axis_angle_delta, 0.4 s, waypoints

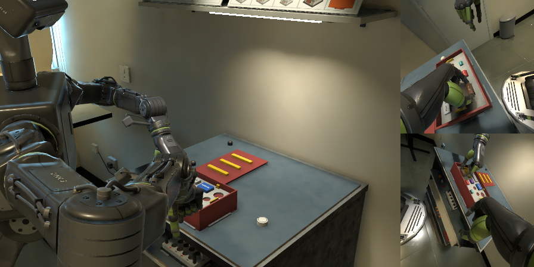R 322 -144 105, 1 0 -100, 37 93 0, 24, tips 15 20 124, 15 74 125, 7 44 74, -10 40 66, -22 39 60. L 331 119 70, -16 -8 -98, -49 87 1, 17, tips 15 -25 124, 15 -69 125, 7 -45 63, -10 -42 56, -22 -42 51. Base. Camera 202 -884 640, 21 90 -38, 97 -24 -2

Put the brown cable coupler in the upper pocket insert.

right position: 0.0 0.0 0.0; rotation: 0.93 0.34 -0.14 0.1; gripper: 2.4; thumb: 0.0 -0.1 0.0; index: 0.0 0.0 0.0; middle: 0.0 0.0 0.0; ring: 0.0 0.0 0.0; little: 0.0 0.0 -0.1
left position: 0.0 -0.1 -0.1; gripper: 2.1; thumb: 0.0 0.4 0.0; index: 0.0 -0.3 0.0; middle: 0.0 0.1 0.0; ring: 0.0 0.1 0.1; little: 0.0 0.0 0.0
base: 0.0 0.0 0.0
